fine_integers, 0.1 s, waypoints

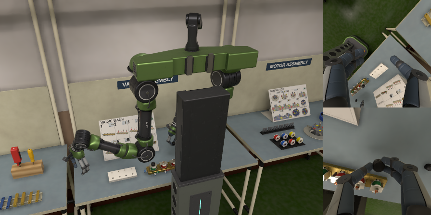R 458 -72 929, 6 1 -100, 38 -93 1, 18, tips 0 -16 144, 12 18 146, -12 19 146. L 123 581 1137, 0 0 -100, 82 57 0, 60, tips 0 39 145, 12 -38 146, -12 -38 147. Base. Camera -1059 483 2111, 84 -26 -48, -30 -95 0
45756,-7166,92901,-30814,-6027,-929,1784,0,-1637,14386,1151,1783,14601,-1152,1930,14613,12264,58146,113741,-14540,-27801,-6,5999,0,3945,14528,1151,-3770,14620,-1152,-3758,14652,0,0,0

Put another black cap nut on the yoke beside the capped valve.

42737,-4078,92895,-29936,-9404,-384,343,0,79,13676,1152,114,13927,-1152,252,14013,12297,58153,113737,-14631,-27759,-4,5937,0,3949,14523,1151,-3712,14624,-1151,-3790,14656,-16,-2,-4
